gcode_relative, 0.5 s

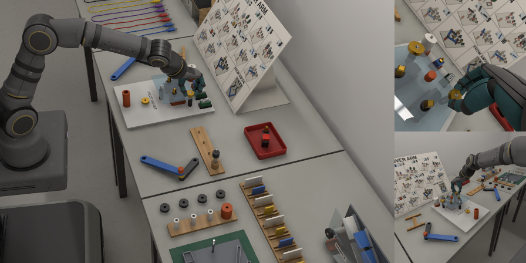R 573 65 64, 1 0 -100, 96 29 1, 18, tips 12 24 104, 18 54 105, 3 54 105. Camera 353 -1159 1134, 14 69 -71, 99 -16 4

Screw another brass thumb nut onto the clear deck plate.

G91 G1 X0.1 Y0.4 Z0.0 A0.1 B-0.1 C-5.0 S3.1
